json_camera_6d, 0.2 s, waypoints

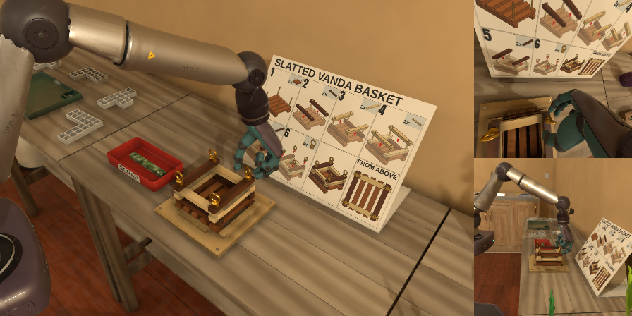R 26 24 873, -44 78 44, 88 28 38, 37, tips 15 21 124, 24 73 125, 6 73 125, -10 41 66, -21 39 59. Base. Camera 672, -1 -79 -61
{"arm": {"position": [0.026, 0.024, 0.873], "rotation": [-0.171, -0.556, 0.813, 0.882, 0.281, 0.378], "gripper": 0.037, "thumb": [0.015, 0.021, 0.124], "index": [0.024, 0.073, 0.125], "middle": [0.006, 0.073, 0.125], "ring": [-0.010, 0.041, 0.066], "little": [-0.021, 0.039, 0.059]}, "base": [0.000, 0.000, 0.000]}

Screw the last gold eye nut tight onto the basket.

{"arm": {"position": [0.026, 0.023, 0.874], "rotation": [-0.722, -0.376, 0.581, 0.636, -0.031, 0.771], "gripper": 0.037, "thumb": [0.015, 0.021, 0.124], "index": [0.023, 0.073, 0.125], "middle": [0.006, 0.073, 0.125], "ring": [-0.010, 0.041, 0.066], "little": [-0.022, 0.039, 0.058]}, "base": [0.000, 0.000, 0.000]}
